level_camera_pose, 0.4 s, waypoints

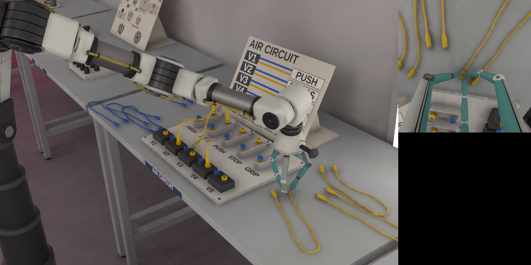R 187 883 1262, -2 99 14, -98 0 -18, 15, tips 0 -14 200, 12 7 199, -12 7 199. Base. Camera 902, -3 48 88, 100 7 0
R547721566498599514402500482015t500500500i500500500m500500500 B500500500

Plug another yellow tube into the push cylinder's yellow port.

R547725566498599514402501482016
